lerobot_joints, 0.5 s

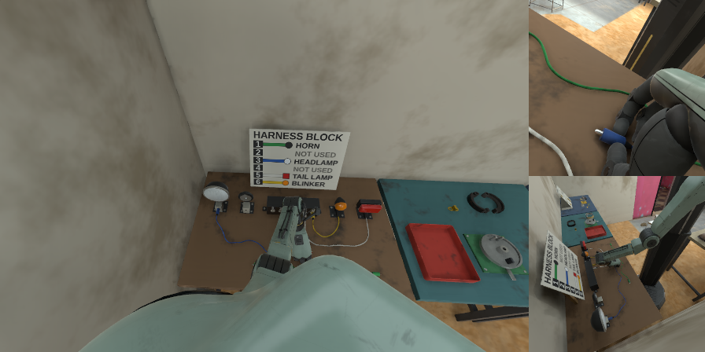R joints 68 24 49 -21 -105 165, 140 -424 -4, -14 -13 -98, -66 75 0, 1, tips 22 40 127, 27 68 129, 8 53 86, -13 49 75. Torso joints 839. Base. Head -51 52. Camera 77 -59 973, 39 -48 -79, -78 -63 0
{"j1.pos": 68.4, "j2.pos": 23.6, "j3.pos": 48.6, "j4.pos": -20.8, "j5.pos": -104.6, "j6.pos": 164.8, "grip.pos": 1, "thumb_x.pos": 21.9, "thumb_y.pos": 40.5, "thumb_z.pos": 126.8, "index_x.pos": 26.9, "index_y.pos": 67.9, "index_z.pos": 129.2, "middle_x.pos": 8.0, "middle_y.pos": 52.8, "middle_z.pos": 85.6, "ring_x.pos": -13.3, "ring_y.pos": 48.5, "ring_z.pos": 75.5, "t1.pos": 839.5, "forward.pos": 0.0, "left.pos": 0.0, "turn_left.pos": 0.0, "pan.pos": -51.1, "tilt.pos": 51.9}

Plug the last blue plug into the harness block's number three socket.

{"j1.pos": 68.0, "j2.pos": 21.6, "j3.pos": 53.8, "j4.pos": -22.4, "j5.pos": -106.7, "j6.pos": 161.4, "grip.pos": 0, "thumb_x.pos": 23.8, "thumb_y.pos": 45.6, "thumb_z.pos": 125.9, "index_x.pos": 25.8, "index_y.pos": 62.8, "index_z.pos": 127.3, "middle_x.pos": 8.0, "middle_y.pos": 52.9, "middle_z.pos": 78.6, "ring_x.pos": -13.3, "ring_y.pos": 49.8, "ring_z.pos": 69.4, "t1.pos": 839.5, "forward.pos": 0.1, "left.pos": 0.0, "turn_left.pos": 0.0, "pan.pos": -51.0, "tilt.pos": 51.9}
